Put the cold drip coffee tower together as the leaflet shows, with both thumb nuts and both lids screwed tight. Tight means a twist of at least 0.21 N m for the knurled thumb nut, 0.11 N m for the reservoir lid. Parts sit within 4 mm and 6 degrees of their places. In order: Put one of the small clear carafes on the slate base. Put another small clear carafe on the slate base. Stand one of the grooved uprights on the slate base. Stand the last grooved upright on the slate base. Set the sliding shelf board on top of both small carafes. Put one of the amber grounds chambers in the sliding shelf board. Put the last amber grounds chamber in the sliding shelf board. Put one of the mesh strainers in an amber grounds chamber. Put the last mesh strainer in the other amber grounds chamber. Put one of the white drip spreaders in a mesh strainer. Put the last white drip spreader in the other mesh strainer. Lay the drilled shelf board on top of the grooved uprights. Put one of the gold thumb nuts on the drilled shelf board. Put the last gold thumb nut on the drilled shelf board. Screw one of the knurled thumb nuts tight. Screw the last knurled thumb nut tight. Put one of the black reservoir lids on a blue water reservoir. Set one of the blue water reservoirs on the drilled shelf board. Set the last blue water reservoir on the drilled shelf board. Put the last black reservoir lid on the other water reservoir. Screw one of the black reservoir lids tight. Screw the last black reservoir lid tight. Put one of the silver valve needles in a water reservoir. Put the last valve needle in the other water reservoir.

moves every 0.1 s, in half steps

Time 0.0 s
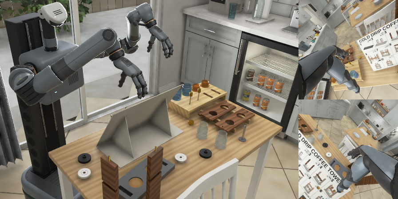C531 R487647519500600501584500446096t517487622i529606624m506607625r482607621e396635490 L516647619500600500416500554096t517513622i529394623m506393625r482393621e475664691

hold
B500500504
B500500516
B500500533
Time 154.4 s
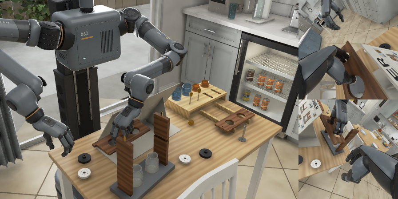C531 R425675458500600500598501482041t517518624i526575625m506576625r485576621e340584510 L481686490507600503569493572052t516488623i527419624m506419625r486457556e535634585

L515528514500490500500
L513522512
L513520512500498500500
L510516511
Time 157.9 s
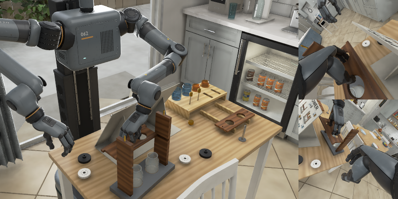C531 R425675458500600500598501482041t517518624i526575625m506576625r485576621e340584510 L488693492508600502570493571052t516488623i527419624m506419625r486457556e536636588

hold
hold
hold
L501500502
L501500502501500502500
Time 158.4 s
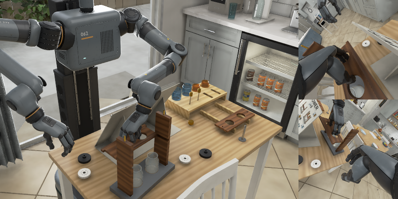C531 R425675458500600500598501482041t517518624i526575625m506576625r485576621e340584510 L488693492508600502570493571052t516488623i527419624m506419625r486457556e536636589

L503500501
L504498501
L504498501500498500500t503478496i500510499
L502498499
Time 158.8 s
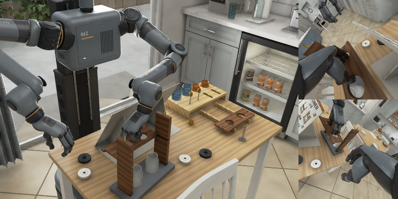C531 R425675458500600500598501482041t517518624i526575625m506576625r485576621e340584510 L488693492507600502570494571052t516488623i527419624m506419625r486457556e536636589

L501500497500496500500
L503500497
L504500499500496500500
L502498499
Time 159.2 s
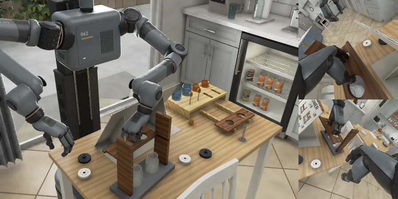C531 R425675458500600500598501482041t517518624i526575625m506576625r485576621e340584510 L489693491507600502568494573052t517487623i527419624m506419625r486457556e536636589

L502498499500498500500
L503498497500496500500
hold
L503500497501496502500
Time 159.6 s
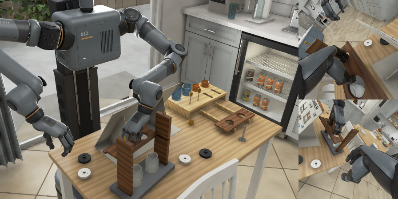C531 R425675458500600500598501482041t517518624i526575625m506576625r485576621e340584510 L489693491507600502566494575052t517487623i527419624m506419625r486457556e536636589

L503500497
L505498496
L505498496
L505500496
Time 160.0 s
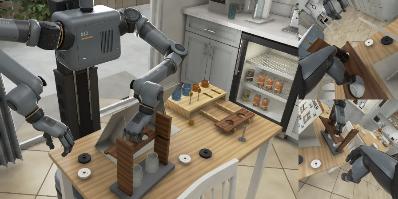C531 R425675458500600500598501482041t517518624i526575625m506576625r485576621e340584510 L490693490506600503565494575052t517487623i527419624m506419625r486457556e536636589

L505500496
L505498496
L506498494t501478497i500510499
L506500494
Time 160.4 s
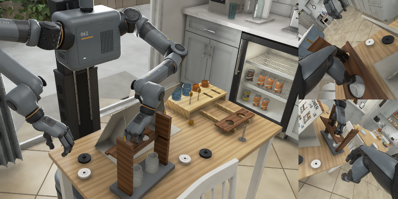C531 R425675458500600500598501482041t517518624i526575625m506576625r485576621e340584510 L492693489506600503565494575052t517487623i527419624m506419625r486457556e536636588

L507500495
L505500496
L505500496
hold
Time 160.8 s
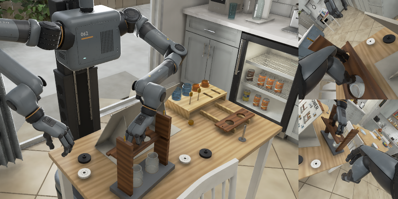C531 R425675458500600500598501482041t517518624i526575625m506576625r485576621e340584510 L493693488506600503566494575052t517488623i527419624m506419625r486457556e536636587

L504500499
hold
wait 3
L500500500
L501500497
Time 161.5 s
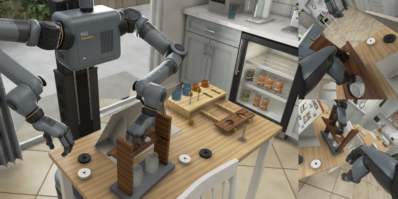C531 R425675458500600500598501482041t517518624i526575625m506576625r485576621e340584510 L493693488506600503565494575052t517488623i527419624m506419625r486457556e536636587

L505500496
L507498495
L507500495
L506500494
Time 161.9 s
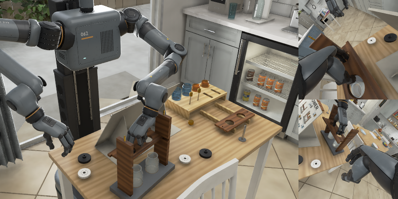C531 R425675458500600500598501482041t517518624i526575625m506576625r485576621e340584510 L494693486506600503566494575052t517488623i527419624m506419625r486457556e535636587

L508500493
L510500492
L510500492
L508500493
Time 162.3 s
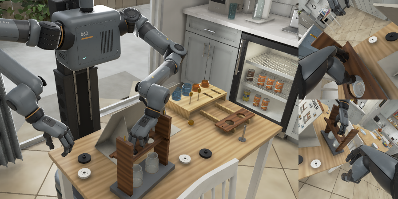C531 R425675458500600500598501482041t517518624i526575625m506576625r485576621e340584510 L496693485506600503565494575052t517488623i527419624m506419625r486457556e535635586

L508498493
L510498492
L510500492
L508500493
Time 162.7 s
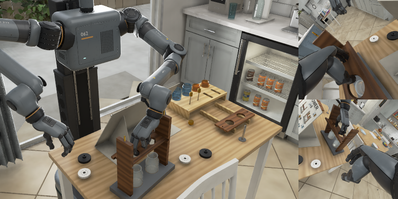C531 R425675458500600500598501482041t517518624i526575625m506576625r485576621e340584510 L498693483506600503566494575052t517488623i527419624m506419625r486457556e534635585

L509498495499498498500
L509498495
L509500495500500500500
L506500494
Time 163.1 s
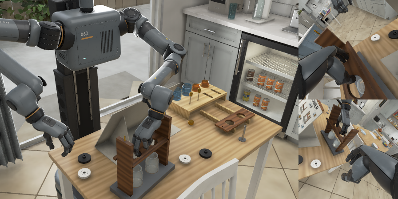C531 R425675458500600500598501482041t517518624i526575625m506576625r485576621e340584510 L500693482506600503565494576052t517488623i527419624m506419625r486457556e534634584

L507500495
L507498495
hold
L501500497
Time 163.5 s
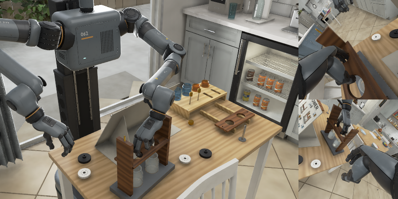C531 R425675458500600500598501482041t517518624i526575625m506576625r485576621e340584510 L501693481506600503565494576052t517488623i527419624m506419625r486457556e534634583

L501500497
hold
L502500499
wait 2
Lt501483498i500507500m499509498
Lt500494500i500502500m500503500
Lt500501500i500499500m500499500
Lt500501500i500499500
Lt500501500i500498500m500498500
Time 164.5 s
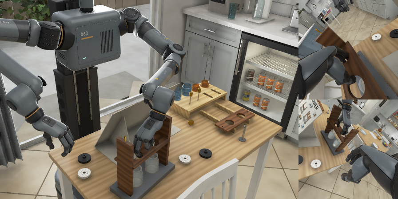C531 R425675458500600500598501482041t517518624i526575625m506576625r485576621e340584510 L501693481506600503565494576056t517490624i527418625m506417625r486457556e533634583

Lt500502500i500498500m500498500
Lt500506500i501494500m500495500r500501502
Lt500508500i501493500m500491500r500501505
Lt500505500m500493500r500501505
Lm500498500r500501505
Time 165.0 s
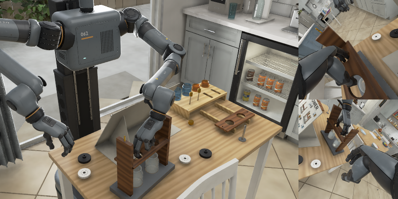C531 R425675458500600500598501482041t517518624i526575625m506576625r485576621e340584510 L502693481506600503565494576071t517497624i527410625m506409625r487458560e533634583

Lr500501505
Lr500501504
Lr500501503
hold
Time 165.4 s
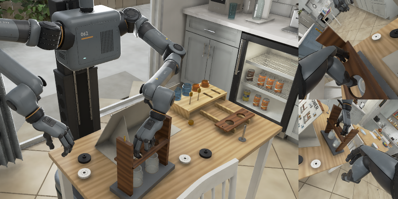C531 R425675458500600500598501482041t517518624i526575625m506576625r485576621e340584510 L501693481506600503565494576071t517497624i528410625m506409625r487460566e533634583

hold
R500496500 L500494500e502488499
R500482500e498488501 L500482500e502474499
R500466500e496472501 L500464500e502462499
